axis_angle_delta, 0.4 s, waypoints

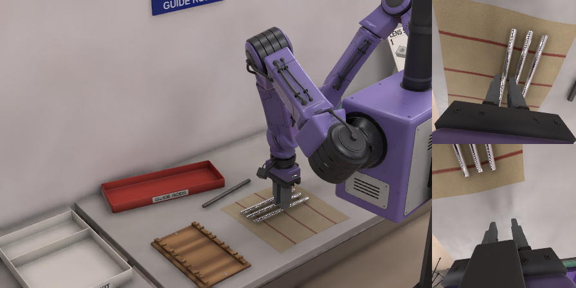R 422 -185 860, 0 0 -100, 99 -14 0, 32. L 393 29 834, 0 0 -100, 99 -14 0, 19. Base. Camera -582 1209 1815, 64 -61 -46, -70 -72 -2

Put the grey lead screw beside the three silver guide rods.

right position: 0.0 0.0 0.0
left position: 1.2 -0.1 0.0; gripper: 5.5
base: 0.0 0.0 0.0
